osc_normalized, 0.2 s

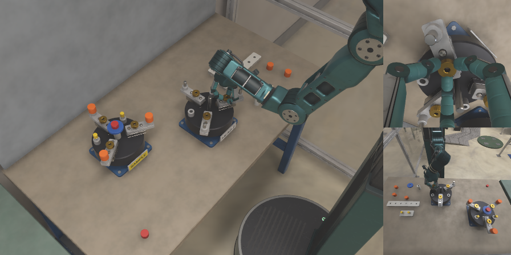R 457 -90 135, 0 -1 -100, 1 100 -1, 21, tips 0 -19 152, 17 10 151, -15 9 151. Camera 120 824 1221, 28 -53 -80, -88 -48 1

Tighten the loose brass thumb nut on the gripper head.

[-0.001, 0.003, 0.000, 0.001, 0.002, -0.027, 0.92, 0.000, 0.000, 0.000, 0.000, 0.000, 0.000, 0.000, 0.000, 0.000]
